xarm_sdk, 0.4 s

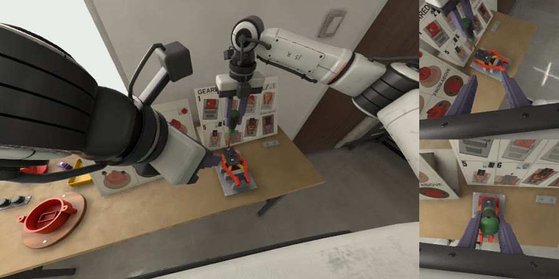R 513 -165 232, 0 0 -100, 3 -100 0, 33. L 331 -36 316, 37 -46 -81, -77 -64 0, 52. Base. Head -10 49. Camera 147 -14 571, 65 -12 -75, -17 -98 0
right.set_servo_cartesian([512.5, -165.1, 232.1, -180.0, -0.2, 1.5])
right.set_gripper_position(216)
left.set_servo_cartesian([331.1, -36.3, 316.0, 179.7, -36.1, -50.1])
left.set_gripper_position(346)
base.move(0.0, 0.0, 0.0)
head.move(-10.0, 48.6)

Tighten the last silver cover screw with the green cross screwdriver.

right.set_servo_cartesian([512.4, -165.4, 227.6, -179.6, -0.1, 1.5])
right.set_gripper_position(1)
left.set_servo_cartesian([330.9, -36.4, 315.8, 179.7, -36.2, -50.1])
